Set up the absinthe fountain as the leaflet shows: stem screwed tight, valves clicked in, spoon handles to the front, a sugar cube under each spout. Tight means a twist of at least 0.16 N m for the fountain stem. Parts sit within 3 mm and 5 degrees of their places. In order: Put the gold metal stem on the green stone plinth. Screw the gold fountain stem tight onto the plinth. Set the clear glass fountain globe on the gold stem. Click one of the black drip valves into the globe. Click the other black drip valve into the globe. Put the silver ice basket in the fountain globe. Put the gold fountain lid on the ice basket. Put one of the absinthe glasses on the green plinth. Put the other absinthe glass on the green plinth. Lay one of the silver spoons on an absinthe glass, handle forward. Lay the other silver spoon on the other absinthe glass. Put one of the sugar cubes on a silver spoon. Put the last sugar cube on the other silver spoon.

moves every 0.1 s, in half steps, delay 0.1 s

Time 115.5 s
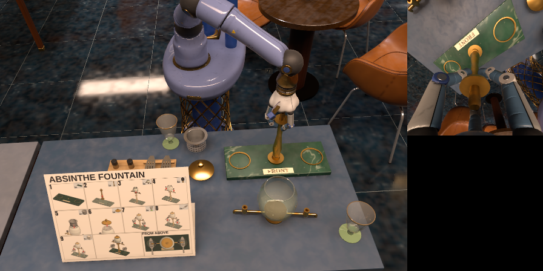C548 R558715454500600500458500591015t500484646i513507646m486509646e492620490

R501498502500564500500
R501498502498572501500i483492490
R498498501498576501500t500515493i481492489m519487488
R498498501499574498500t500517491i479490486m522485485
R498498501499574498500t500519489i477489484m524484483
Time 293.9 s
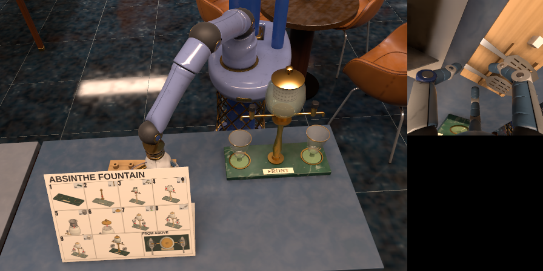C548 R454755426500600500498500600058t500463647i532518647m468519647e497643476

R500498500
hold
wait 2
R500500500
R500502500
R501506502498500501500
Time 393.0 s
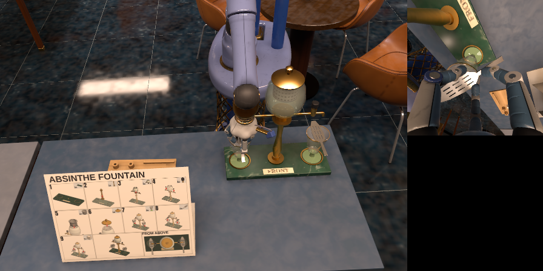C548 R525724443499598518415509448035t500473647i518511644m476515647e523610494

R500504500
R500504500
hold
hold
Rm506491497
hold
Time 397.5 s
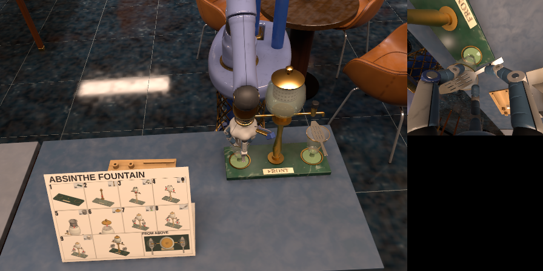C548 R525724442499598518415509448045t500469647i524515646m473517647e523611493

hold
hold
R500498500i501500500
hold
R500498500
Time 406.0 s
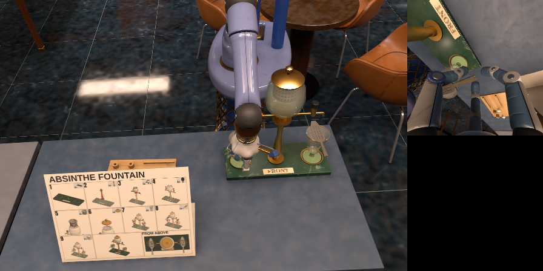C548 R526727427499598518415509448032t500475647i520512646m479513647e524621483

hold
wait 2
R499490498
R499480498
R497472497
R491468497
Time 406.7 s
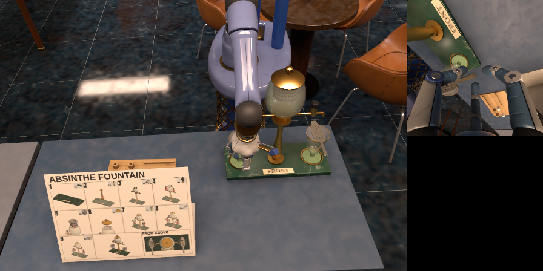C548 R525724427499598518415509448034t500475647i521512647m479513647e524619484

R473470501498498501500
R455474504
R436480511496498501500
R423486515496498501500t500502500i498499500m502498500
R417488517495496504500t500504499i496497499m504497499e463484521
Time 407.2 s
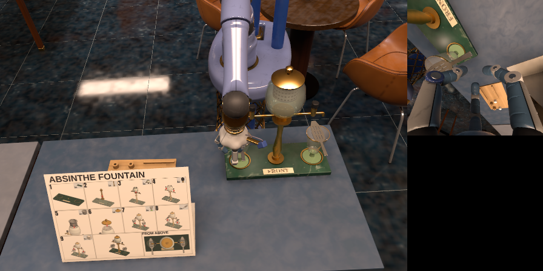C548 R512718428498599515416507446033t500475647i521512647m479513647e518615489

R415492518495496504500t500502500i498499500m502499500
R415502516495496504500
R413510516495496504500
R412516515493496504500
R411518513492496503500
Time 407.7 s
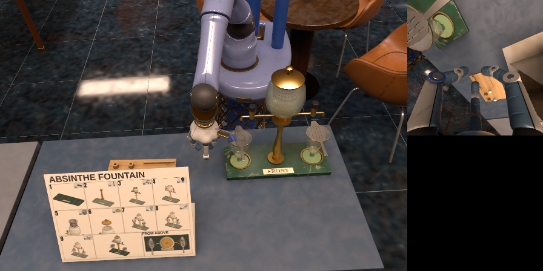C548 R489719432494599510418501443029t500477647i519511647m481511646e509613493

R412518515492496503500
R410518515493496504500
R410520515491496505500
R411520513491496505500
R411518513493496504500
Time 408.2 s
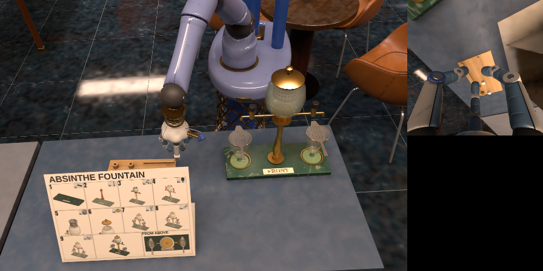C548 R465724436491600503420495440029t500477647i519511647m481511646e499616495

R412518515493496504500
R414516514491496505500
R414516514491496503500
R414516514491496503500
R414518514493496504500
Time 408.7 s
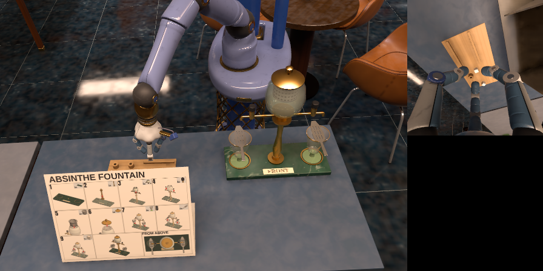C548 R444728439489599496423489438029t500477647i519511647m481511646e489619496

R413520512493496504500
R415524510493496504500
R418532508493496504500
R420540506493496504500
R422544501
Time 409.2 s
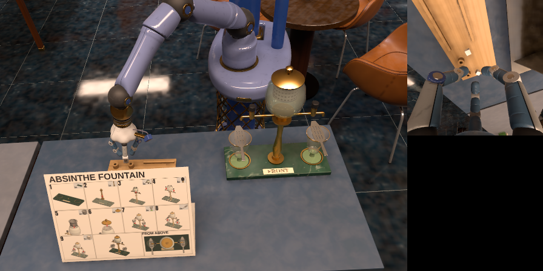C548 R419737442486598490426483435029t500477647i519511647m481511646e474632499

R424544500495498504500
R437542500495498504500
R452542501
R472542499496498501500
R485542499
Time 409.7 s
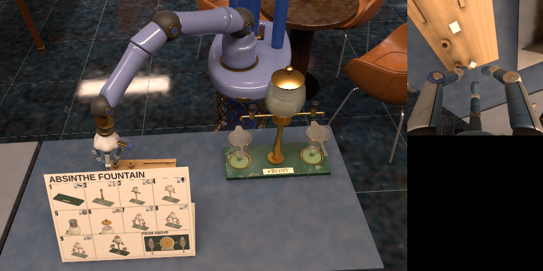C548 R404748442485598487427480435029t500477647i519511647m481511646e465647499

R494534500
R497524499
R497514499
R499504498
hold
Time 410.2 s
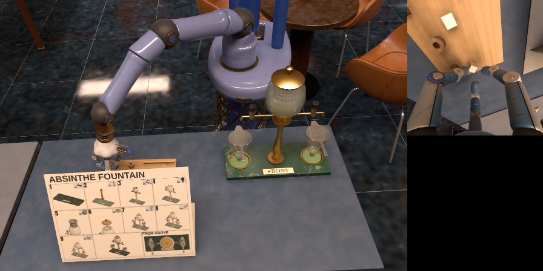C548 R403754441485598486427479435029t500477647i519511647m481511646e464652498

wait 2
R500500500
R502504499
R502508499
R502510499500498500500
R500510500
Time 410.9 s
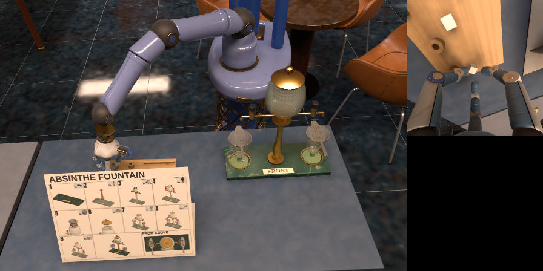C548 R403755441485598486427479435029t500477647i519511647m481511646e464652498

R501510502500498500500
R500510500500498500500
R500508500501498502500
R500508500501498502500
R503508501500498500500
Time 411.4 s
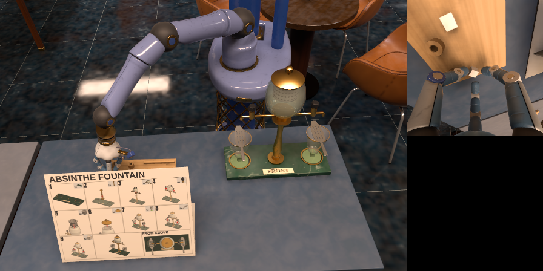C548 R403758441484598486429479433029t500477647i519511647m481511646e463654498

R502508499
R500506500500498500500
hold
R500500500500500500500
hold
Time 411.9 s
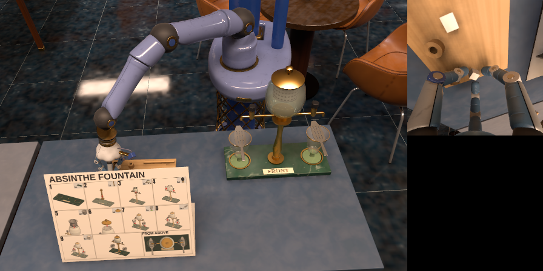C548 R404759441485598486429479432029t500478647i519511647m481511647e463655498

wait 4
Rt500502500i498499500m502499500
Rt500505500i495497500m504497500
R500498500t500505500
Rt500505500i495497500m504497500
Rt500505500i496498500m504497500
Rt500502499i497498498m503499499
Rt500502498i496497497m504498497
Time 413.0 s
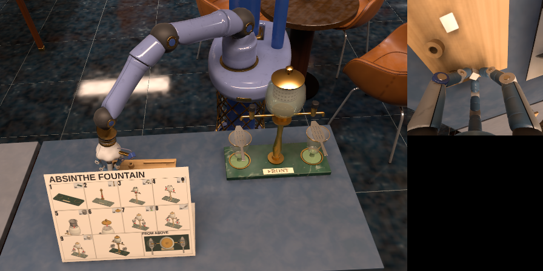C548 R404759441485598486430479432017t500484647i514508647m485509647e463655498

hold
R500502500i496498498m503498498
hold
hold
hold
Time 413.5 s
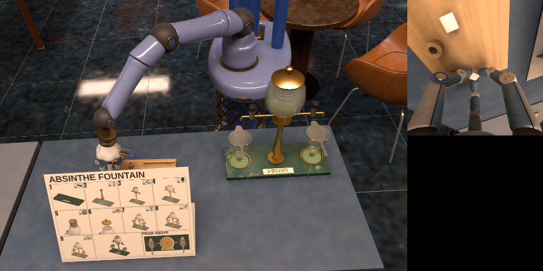C548 R404759441485598486429479432017t500483646i514508646m485508646e463655498

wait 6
R500498500
R500496500
R500494500
R502492499
R502490499
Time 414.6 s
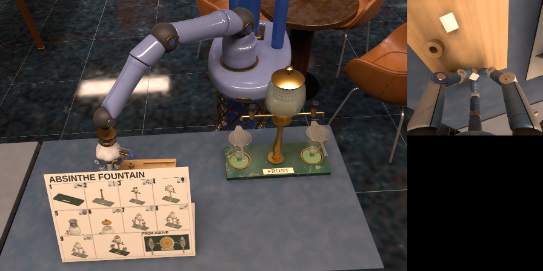C548 R404759441485598486430479432017t500483646i514508646m485508646e463655498

R500488500
R500488500
R500490500
R501492502
R501494502
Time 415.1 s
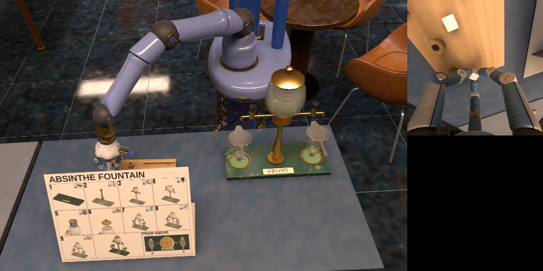C548 R404756441485598486430479432017t500483646i514508646m485508646e464652498

hold
hold
hold
R502490499
R502480499
R504466501
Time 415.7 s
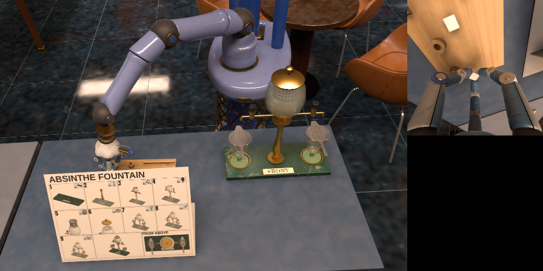C548 R404755441485598486430479432017t500483646i514508646m485508646e464651498

R508458499
R516452499500502500500
R526450496499506498500
R547452490501512497500
R569458485501516497500
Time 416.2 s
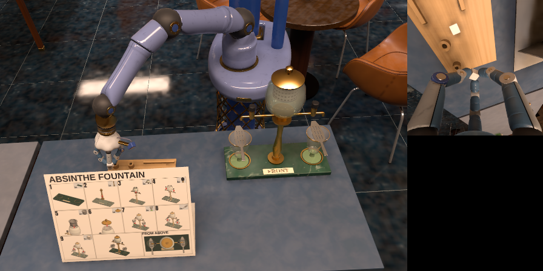C548 R408742441485598486427479435017t500483646i514508646m485508646e469639499

R580466482501518497500
R583468483503520497500
R583470483503520495500
R583470483503520495500
R583470485503520497500
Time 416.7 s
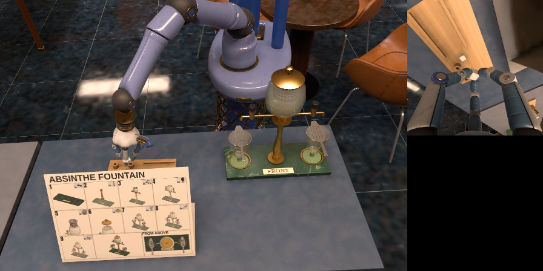C548 R428734436485598489418481446017t500483646i514508646m485508646e481628495

R583470485501520497500
R583470485501520497500
R583468483503520495500
R585468482503520495500
R583468483503520497500
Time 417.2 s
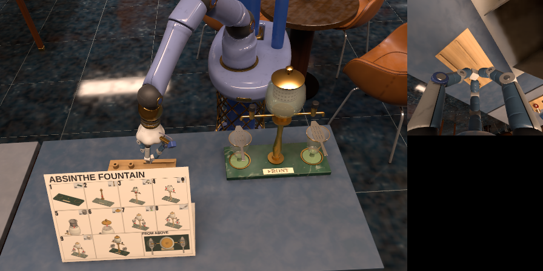C548 R452725432486599493408485464017t500483646i514508646m485508646e499617493

R585468484501520497500
R583470485501520496500
R585470482503520495500
R585470482503520497500
R583470483501520497500
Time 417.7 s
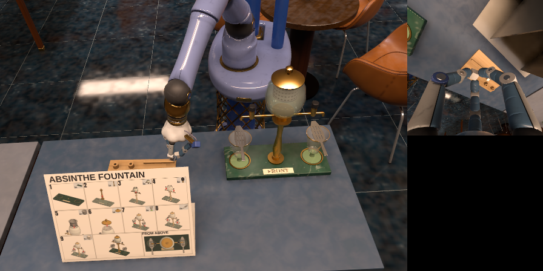C548 R473718428488599496403487480017t500483646i514508646m485508646e510613493

R583470483501520497500
R582472479501516497500e532494500
R585474476501510497500
R585474476
R587474477
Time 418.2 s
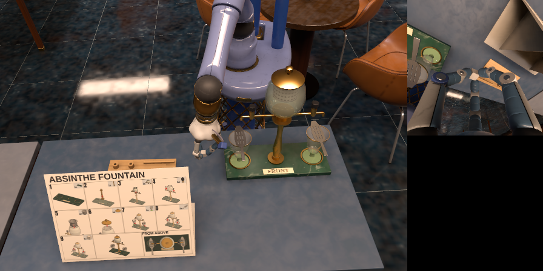C548 R497710422489599499401489496017t500483646i514508646m485508646e522610493

R585472476
R581472477
R582474475
R582476475
R583476477
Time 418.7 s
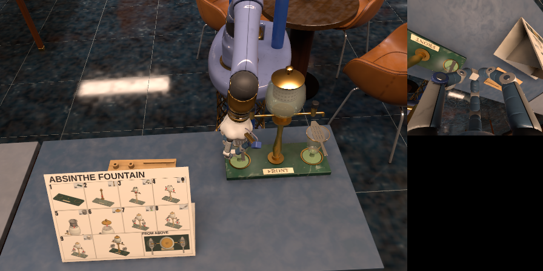C548 R520702416489599500401489495017t500483646i514508646m485508646e532611492

R584476480
R585484490
R586494499
R588498504
R590500506
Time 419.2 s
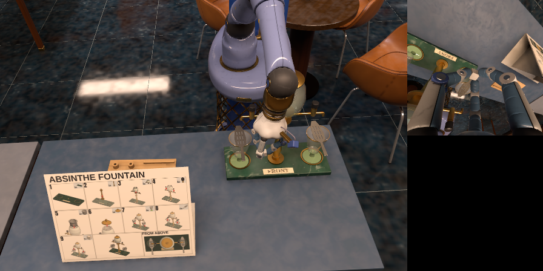C548 R543698412489599499401489495017t500483646i514508646m485508646e541614491

R590500506
R592500505499502498500
R594500502
R594502502
R590504504
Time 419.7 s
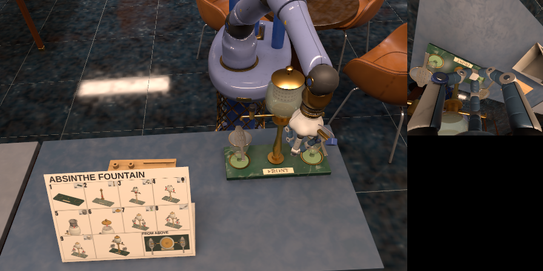C548 R568698414490599499401490496017t500483646i514508646m485508646e552618490

R585506509501500502500
R582510523500500506500
R577516535499500509500
R572522546497500511500
R572528552498502513500
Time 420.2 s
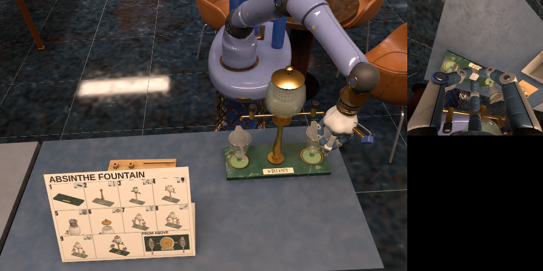C548 R590701419484599499401484497017t500483646i514508646m485508646e564623492

R573532554498502513500
R569532555501502515500
R559528558500500513500
R548528562499500511500
R528526573
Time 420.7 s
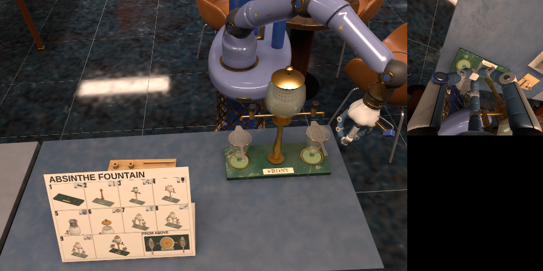C548 R607710434472596499404472498017t500483646i514508646m485508646e577627498

R512526580
R500524582
R492524577e490462533
R476520554
R461514528
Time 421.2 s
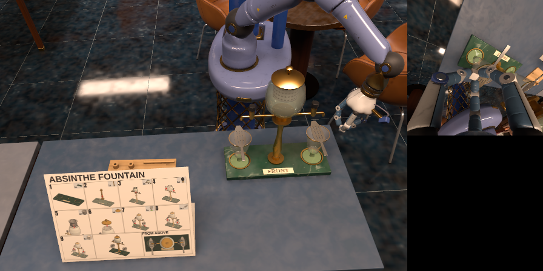C548 R608717454471596498404471498017t500483646i514508646m485508646e576617508

R453510511
R456508502
R463506497
R474504498
R487502498
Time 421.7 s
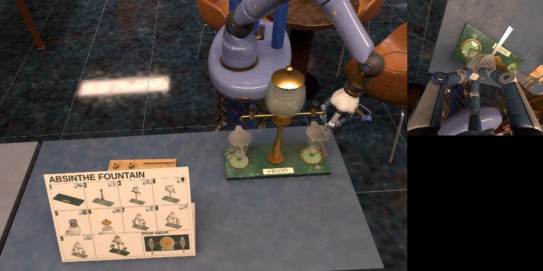C548 R598719456471596498404471498017t500483646i514508646m485508646e572613509

R496500499i497499499m504500499
hold
R500500500
hold
R497500499m503498498
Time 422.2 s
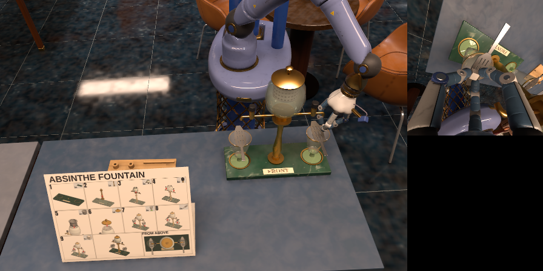C548 R597720456471596499404471498017t500484646i514508646m486509646e572613509

hold
R496502499
R494504500m503499499
R491504499
R491502499
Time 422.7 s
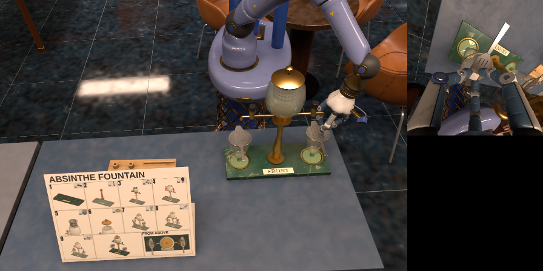C548 R595720456471596499404471498017t500484646i514508646m485508646e571613509

R491502499
R489504499
R489504499
R491504499
R493504498
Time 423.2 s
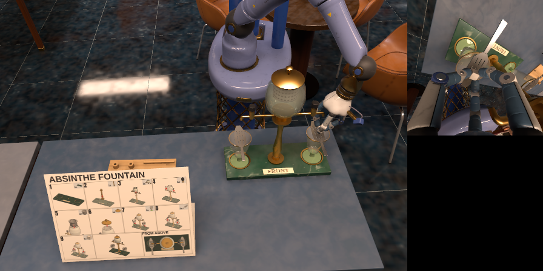C548 R593721456471596499404471498017t500484646i514508646m485509646e570613508

R493504498
R496504499
R497504499i496498498
R498504501
R498504501
